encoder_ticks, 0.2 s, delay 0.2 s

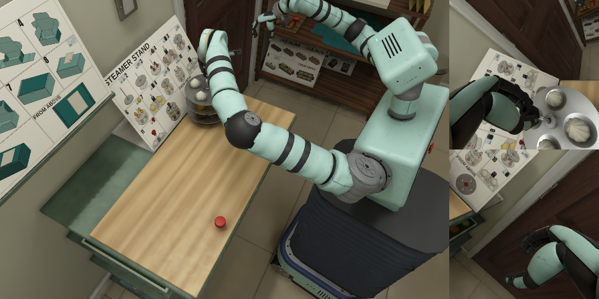R joints 81 57 -34 89 95 -106 66, 643 -231 1026, 0 0 -100, 99 13 0, 43, tips 13 12 104, 20 67 105, 5 68 106. L joints 118 53 -86 72 120 -69 36, 665 100 1065, 0 0 -100, -87 50 -1, 14, tips 12 -26 104, 20 -53 105, 5 -53 105. Torso joints 168. Base. Camera 126 767 1795, 33 -49 -81, -81 -58 1
2970,2702,1662,3059,3132,844,2795,43,13,12,104,20,67,105,5,68,106,3394,2648,1072,2869,3409,1259,2460,14,12,-26,104,20,-53,105,5,-53,105,168,0,0,2048

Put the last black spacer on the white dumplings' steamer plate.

2972,2700,1661,3059,3132,843,2797,43,13,11,104,20,67,105,5,67,106,3392,2653,1072,2875,3407,1261,2459,0,14,-36,101,19,-46,103,5,-48,103,168,0,0,2048
